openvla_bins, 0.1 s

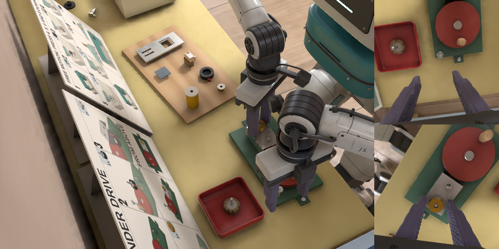R 168 0 1097, 8 62 78, -63 64 -44, 41. L 197 143 933, 8 61 79, 90 -38 21, 62. Base. Camera 931, -8 -61 -79

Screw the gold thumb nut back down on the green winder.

128 128 128 128 128 128 76 128 128 128 128 128 128 124 128 128 128
